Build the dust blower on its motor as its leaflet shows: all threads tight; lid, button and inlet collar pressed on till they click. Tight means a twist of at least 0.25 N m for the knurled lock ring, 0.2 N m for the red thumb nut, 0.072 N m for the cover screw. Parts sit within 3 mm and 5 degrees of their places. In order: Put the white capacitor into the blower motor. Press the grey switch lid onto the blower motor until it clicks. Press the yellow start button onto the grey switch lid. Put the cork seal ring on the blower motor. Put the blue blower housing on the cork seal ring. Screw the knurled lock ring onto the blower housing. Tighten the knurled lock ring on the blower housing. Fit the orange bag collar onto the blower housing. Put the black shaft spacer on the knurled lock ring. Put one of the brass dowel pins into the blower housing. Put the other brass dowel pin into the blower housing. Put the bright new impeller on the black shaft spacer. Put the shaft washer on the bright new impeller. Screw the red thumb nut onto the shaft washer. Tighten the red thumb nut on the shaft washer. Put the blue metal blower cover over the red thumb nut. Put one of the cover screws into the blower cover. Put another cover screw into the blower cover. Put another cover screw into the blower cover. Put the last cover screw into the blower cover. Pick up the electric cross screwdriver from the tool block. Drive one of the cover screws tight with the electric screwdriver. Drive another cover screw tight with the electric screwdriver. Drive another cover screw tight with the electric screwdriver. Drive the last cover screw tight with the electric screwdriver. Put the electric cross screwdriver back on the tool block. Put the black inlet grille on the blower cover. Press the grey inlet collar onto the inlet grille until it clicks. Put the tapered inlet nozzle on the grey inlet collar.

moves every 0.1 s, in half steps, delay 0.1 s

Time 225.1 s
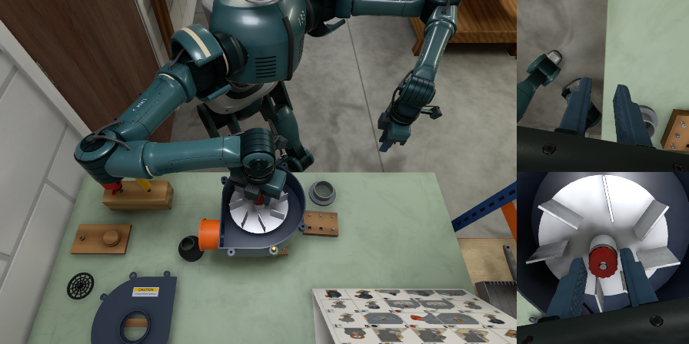C560 R499664323501600501599499486035e425620324 L593679371502600500479500402024e621615440

R500500500500392500500
R501500502500392500500e500498500
R500500500500392500500
R500498500500392500500
R500500500500392500500
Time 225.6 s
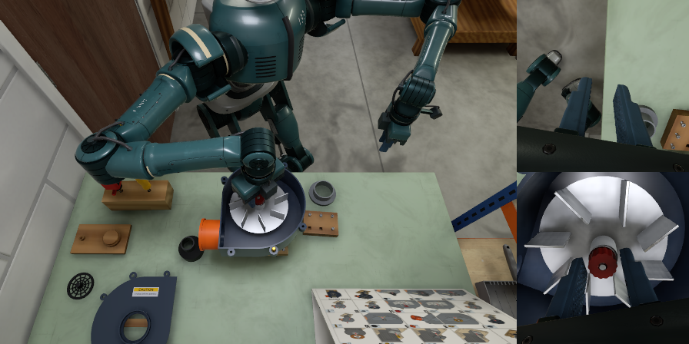C560 R498664322500600501570499571035e425620324 L593679371502600500479500402024e621615440

R502500499500392500500
R502500499500392500500e500496500
R500500500500392500500
R498498501500392500500
R498500501500392500500
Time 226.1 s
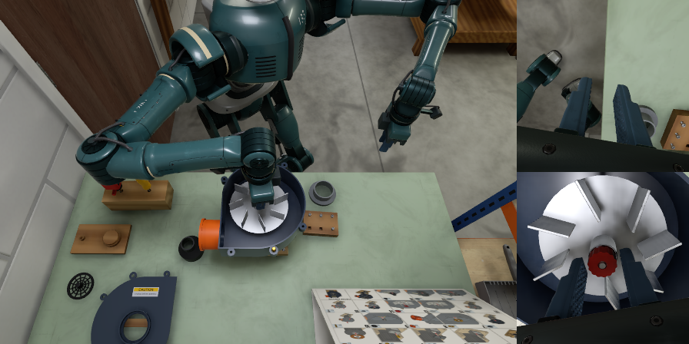C560 R499664321499600500475499597035e426621324 L593679371502600500479500402024e621615440

R500500500500392500500
R500500500500392500500
R500500500500392500500e498498501
R500502500500392500500
R500500500500392500500
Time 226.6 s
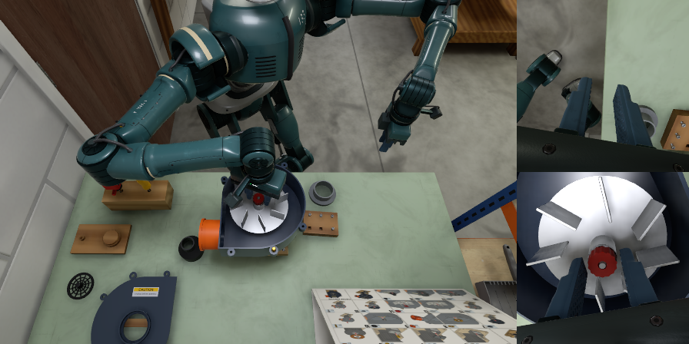C560 R500664320499600499404500527035e425622324 L593679371502600500479500402024e621615440

R499502498500400500500
R499502498500438500500
R500500500
R500500500501498502500
R500500500501500502480
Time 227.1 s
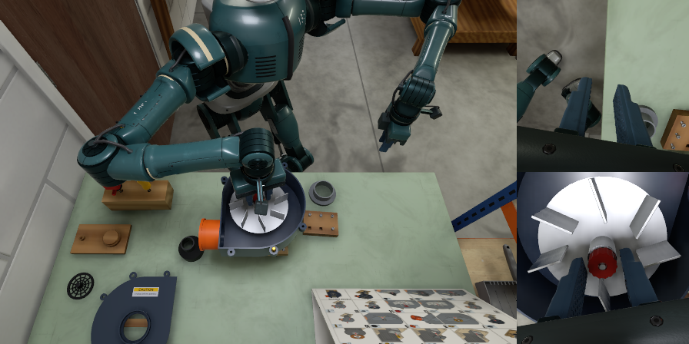C560 R500664320500600499405500469035e425623324 L593679371502600500479500402024e621615440

R500500500500500500500
hold
hold
R500500500500508500500
R501500502500544500500
